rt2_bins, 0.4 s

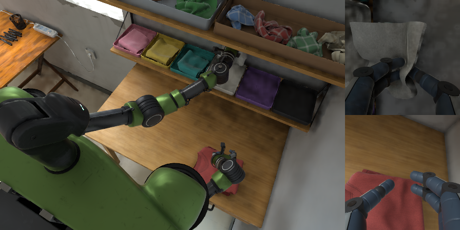R 478 -320 970, 70 -12 -71, 20 -91 35, 24, tips 0 -21 146, 12 20 146, -12 20 146. L 883 -148 1245, 86 0 -50, 50 2 86, 1, tips 0 13 144, 12 -5 145, -12 -6 145. Base. Camera 2 -253 2017, 45 22 -86, 46 -89 1

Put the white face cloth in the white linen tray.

0 128 128 128 128 128 128 205 128 128 128 128 128 128 128 128 128 115 128 115 129 138 128 255 128 128 128 128 128 128 128 128 128 128 128 128
